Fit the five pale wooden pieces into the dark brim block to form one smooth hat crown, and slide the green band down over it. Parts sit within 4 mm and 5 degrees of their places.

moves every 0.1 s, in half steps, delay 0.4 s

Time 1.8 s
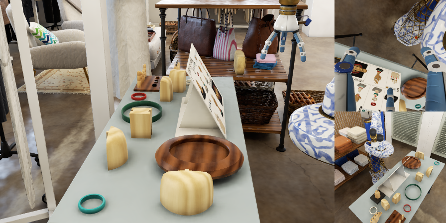C523 R607587579501600498475498403142t500418647i571541647m429541647e643492513

hold
R500494500
R500482500e500482500
R500466500e500464500
R500454500e500456500
R500448500e501458497
R500452500e501460497
R500458500e500460500
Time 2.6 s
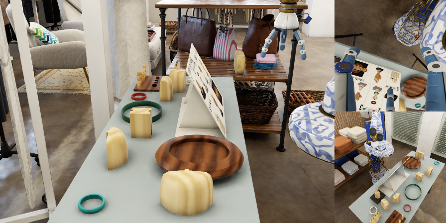C523 R607584578501600498475498403142t500418647i571541647m429541647e643490512

R500462500e499458503
R500472500e498458505
Re498476505
R500498500
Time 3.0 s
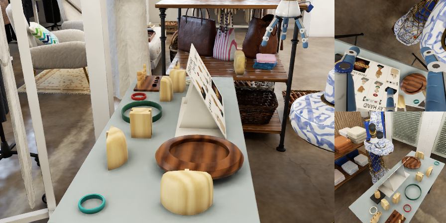C523 R607574578501600498475498403142t500418647i571541647m429541647e643481512

hold
hold
hold
hold
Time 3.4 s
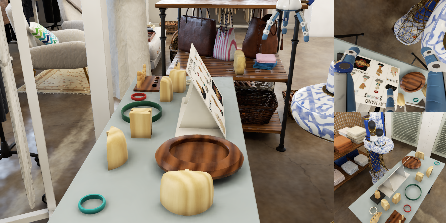C523 R607569579501600498475498403142t500418647i571541647m429541647e643473513

B505497500
B513493500
B521488500
B528484500
B534480500
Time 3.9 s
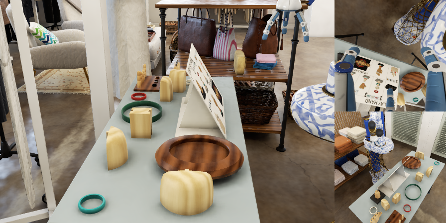C523 R607569578501600498475498403142t500418647i571541647m429541647e643473513

B539477500
B543475500
B543475500
B543476500
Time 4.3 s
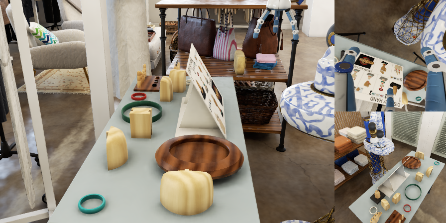C523 R599569587501600498475498403142t500418647i571541647m429541647e636473520

B540477500
B535480500
B529483500
B522487500
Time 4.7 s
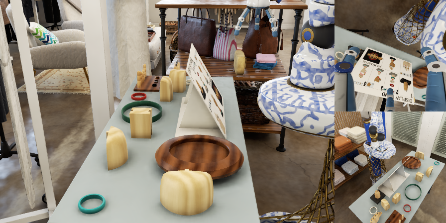C523 R584569602501600498475498403142t500418647i571541647m429541647e621473535

B513492500
hold
hold
hold
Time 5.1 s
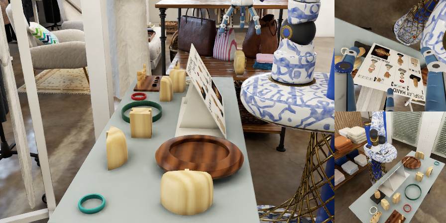C523 R572569614501600498475498403142t500418647i571541647m429541647e609473547

hold
hold
hold
R480504519t500504500i497498500m503498500
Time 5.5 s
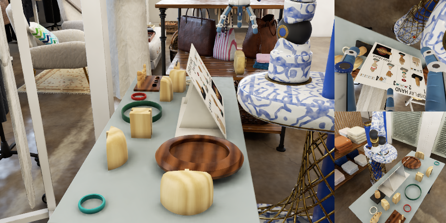C523 R571569616501600498475498403142t500418647i571541647m429541647e606473550

R457510542t500509500i492495500m508495500
R436518565500502500500t500512500i490494500m510494500
R423524581t500510500i491495500m509495500
R417526586t500507500i491495500m509495500
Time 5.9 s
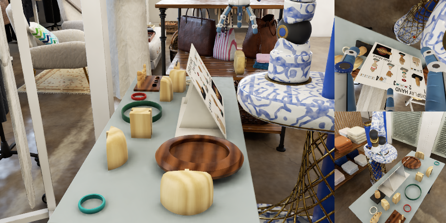C523 R569569617501600498475498403142t500419647i570540647m430540647e605473552

R414528585501502502500t500505500i491495500m509495500
R412526586t500505500i491495500m509495500
R410524591503502501500t500506500i491495500m509495500
R410526591t500507500i497498500m503498500
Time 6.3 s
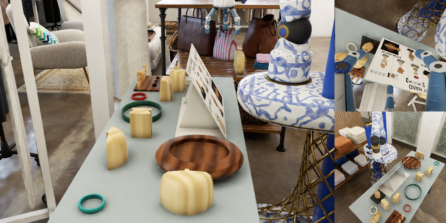C523 R556573631502600497474497404121t500432647i559534647m441534647e596475566

R411530588t500508500i497498500m503498500
R415536583503502503500i500500499m500500499
R419546577t500505500i487493499m513493499
R431568563t500498500i499499500m501499500
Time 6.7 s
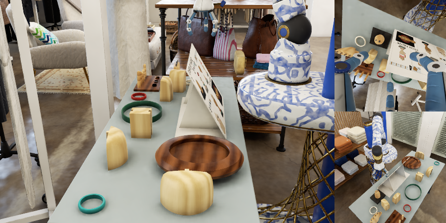C523 R534580652502600496472497404098t500440647i548528647m452528647e578489591

R447592550503502501500t500502499i500501500m500501500
R465610532i504502500m496502500
R479618517503502503500t500503500
R490608508
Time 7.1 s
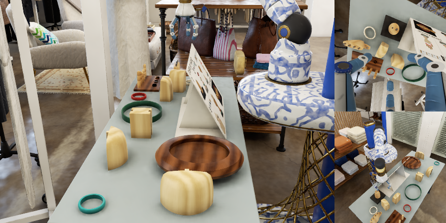C523 R518588667502600496472497404085t500446647i542524646m458524646e568504603

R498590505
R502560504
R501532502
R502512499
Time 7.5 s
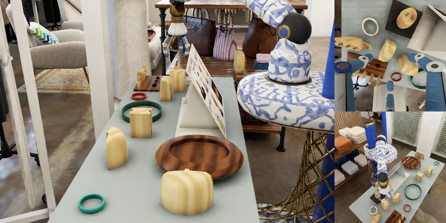C523 R511612673501600497470497405088t500448646i545526647m455526647e560522612

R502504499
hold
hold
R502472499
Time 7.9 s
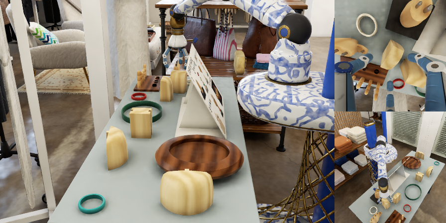C523 R511623674501600497470498405088t500448647i545526647m455526647e558529615

R504442498
R503410497
R501388493499500498500
R509376479
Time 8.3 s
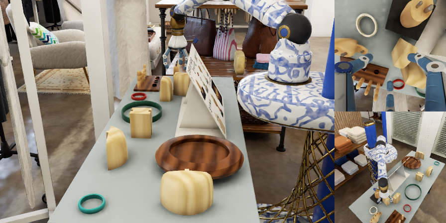C523 R511623673501600498470498405088t500448647i545526647m455526647e558529615

R517386463
R525448451497498499500
R527520450497498499500
R516580470
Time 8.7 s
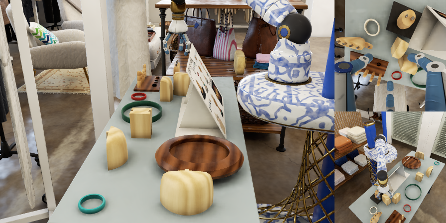C523 R512602672501600498470498405088t500448647i545526647m455526647e561519611

R505614491
R501616502i500501500
R503598503
R503566501
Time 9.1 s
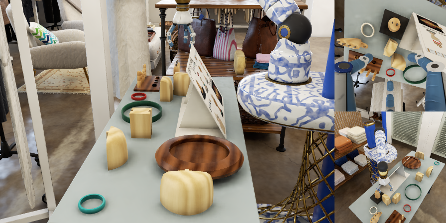C523 R517600662501600498471498404088t500448647i545525647m455526647e566506604

R500538500
R500518500
R500508500
hold
